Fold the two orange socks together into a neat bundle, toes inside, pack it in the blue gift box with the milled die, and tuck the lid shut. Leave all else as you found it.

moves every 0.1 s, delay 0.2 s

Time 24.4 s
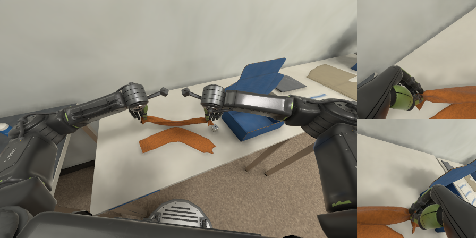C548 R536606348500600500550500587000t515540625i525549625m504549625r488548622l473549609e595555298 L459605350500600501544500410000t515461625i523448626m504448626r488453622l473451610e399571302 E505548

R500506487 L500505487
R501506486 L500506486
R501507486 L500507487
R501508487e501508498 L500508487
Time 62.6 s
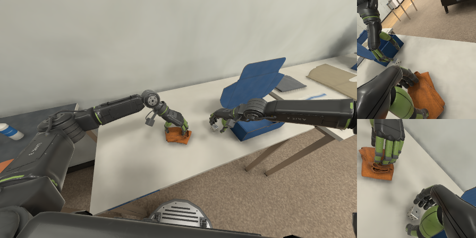C548 R551622347499600499444500583048t515516625i521578625m504579625r488578622l473581609e614539281 L496625341497600500401497510062t515492625i521415626m504415626r487414622l473412609e410575308 E505548

R500514505500503499500 L503509499
R501516500 L501508499
R500515499 L500507498
R499513498 L500506498
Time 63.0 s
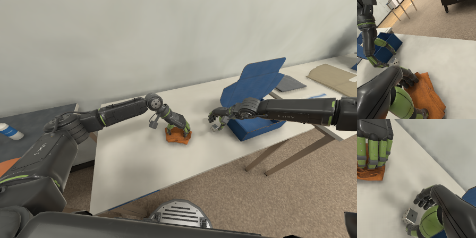C548 R551626353500600499449500586048t515516625i521578625m504579625r488578622l473581609e611542285 L499629341497600500401497510062t515492625i521415626m504415626r487414622l473412609e412577308 E505548

R499509499 L500506499m500499500
hold
hold
Li500499500
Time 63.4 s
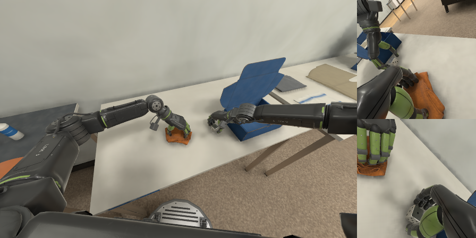C548 R551632353500600499449500586048t515516625i521578625m504579625r488578622l473581609e610546287 L499631341498600501400498510062t515492625i521415626m504415625r487414622l473412609e412578308 E505548

Li500499499
Li500498499m501498500
hold
R500499499t500506500i500495500m500495500r500495500l500494500 Lt500495500i500506501m500505500r500505500l500505500
R501498499 L498501498m500505500
Rt500506500i500495500m500495500r500495500l500494500 Lr500505500l500505500
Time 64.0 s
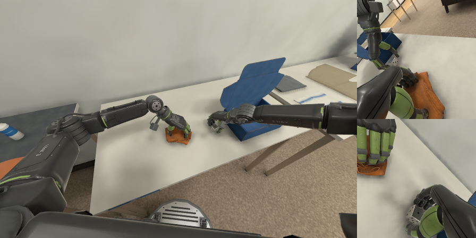C548 R551632353500600500449500586048t515516625i521578625m504578625r488578622l473580609e610546287 L499631341498600501400498510062t515492625i521415625m504415625r487414622l473412609e412578308 E505548

Rt500505500i500495500m500495500r500494500l500494500 L498502499t500496500i500505500m500505500r500505500l500505500
Rt500504500i500495500m500495500r500494500l500494500 Lt500496500i500505500r500505500l500505500
Rt500505500i500495500m500495500r500494500l500495500 Lt500496500m500505500r500505500l500505500
Rt500505500i500495500m500495500r500494500l500495500 Lt500496500i500505500m500505500r500505500l500505500
